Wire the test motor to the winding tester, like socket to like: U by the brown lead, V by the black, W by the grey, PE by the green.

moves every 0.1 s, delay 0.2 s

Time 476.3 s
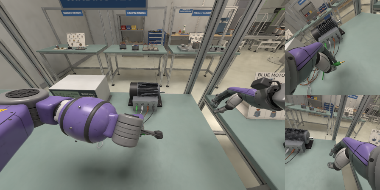C539 R575571317466593515539500592023t515528624i524566625m506566625r490540566e626533226 L496605312506600500505500400006t514465624i524445626m507444625r490457556e419550297

L463502529500474500500
L461502526500474501500
L459502521500474501500e489499494
L456502518501474501500e487498492
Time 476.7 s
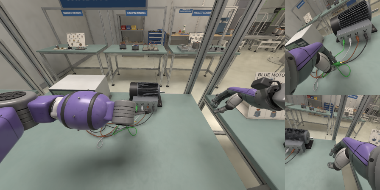C539 R575571317466593515539500592023t515528624i524566625m506566625r490540566e626533226 L480606327505600502544500410006t514465624i524445626m507444625r490457556e414550294

L454502514501474500500e485499490
L452502510500475500500e484499489
L451502507500475501500e484500488
L452502506500476501500e485499488
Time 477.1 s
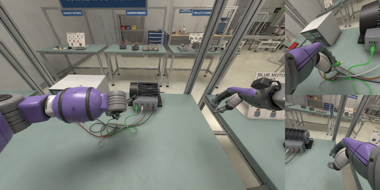C539 R575571317466593515539500592023t515528624i524566625m506566625r490540566e626533226 L461607335504600504576500435006t514465624i524445626m507444625r490457556e408550290

L450503505500477500500e484498487
L449502505500479500500e484498486
L448501505500480501500e485497487
L450502505500482501500e488497488
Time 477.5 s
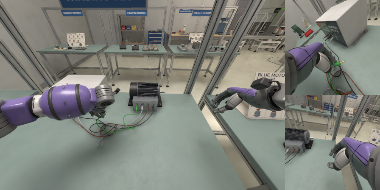C539 R575571317466593515539500592023t515528624i524566625m506566625r490540566e626533226 L439608338502600505594500467006t514465624i524445626m507444625r490457556e401549284

L452503505500484500500e489497489
L460501504500487500500
L472502502500492501500
L482500502501496501500
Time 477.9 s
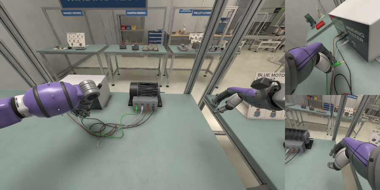C539 R575571317466593515539500592023t515528624i524566625m506566625r490540566e626533226 L416609340501600505600500494006t514465624i524445626m507444625r490457556e395548279

L490500501500498500500
L496500500500499500500
L499500500
hold
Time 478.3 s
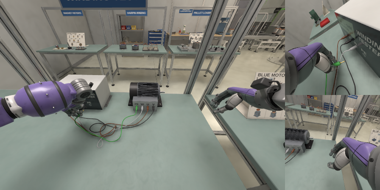C539 R575571317466593515539500592023t515528624i524566625m506566625r490540566e626533226 L407609341500600505600500503006t514465624i524445627m507444625r490457556e393548277

hold
hold
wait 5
L500506506500497500500t503483495i497510496m499507497
L501512512499494500500t503481494i497511496m499508496
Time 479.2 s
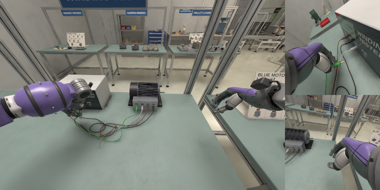C539 R575571317466593515539500592023t515528624i524566625m506566625r490540566e626533226 L407609341500600505600500503006t514465624i524445627m507444625r490457556e393548277

L502515516499492500500
L502514518500492500500t503480493i498512495m499509496
L502511517
L501507514
